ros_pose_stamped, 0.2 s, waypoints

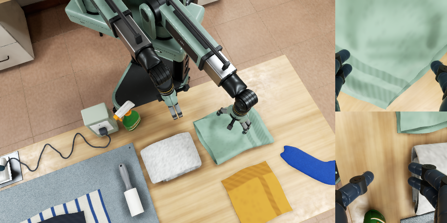R 360 360 1009, 5 24 -97, 71 67 21, 50, tips 0 -34 146, 12 32 147, -12 33 147. L 289 606 936, 1 2 -100, -19 -98 -2, 118, tips 0 68 146, 12 -67 147, -12 -67 146. Camera 700 507 2008, -30 -16 -94, -41 91 -2
right_pose: {position: {x: 0.3603, y: 0.3596, z: 1.0091}, orientation: {x: -0.386, y: -0.914, z: -0.123, w: 0.023}}
right_gripper: {position: 0.0497}
right_thumb: {thumb_x: 0.0000, thumb_y: -0.0342, thumb_z: 0.1455}
right_index: {index_x: 0.0115, index_y: 0.0325, index_z: 0.1469}
right_middle: {middle_x: -0.0115, middle_y: 0.0326, middle_z: 0.1466}
left_pose: {position: {x: 0.2891, y: 0.6059, z: 0.9363}, orientation: {x: -0.996, y: 0.093, z: -0.003, w: 0.009}}
left_gripper: {position: 0.1180}
left_thumb: {thumb_x: 0.0000, thumb_y: 0.0682, thumb_z: 0.1457}
left_index: {index_x: 0.0115, index_y: -0.0669, index_z: 0.1466}
left_middle: {middle_x: -0.0115, middle_y: -0.0668, middle_z: 0.1465}

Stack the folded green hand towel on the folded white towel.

right_pose: {position: {x: 0.3603, y: 0.3596, z: 1.0090}, orientation: {x: -0.386, y: -0.914, z: -0.123, w: 0.023}}
right_gripper: {position: 0.0496}
right_thumb: {thumb_x: 0.0000, thumb_y: -0.0343, thumb_z: 0.1455}
right_index: {index_x: 0.0115, index_y: 0.0326, index_z: 0.1469}
right_middle: {middle_x: -0.0115, middle_y: 0.0327, middle_z: 0.1466}
left_pose: {position: {x: 0.2926, y: 0.6101, z: 0.9400}, orientation: {x: -1.000, y: 0.006, z: -0.003, w: 0.008}}
left_gripper: {position: 0.1186}
left_index: {index_x: 0.0115, index_y: -0.0671, index_z: 0.1466}
left_middle: {middle_x: -0.0115, middle_y: -0.0670, middle_z: 0.1464}
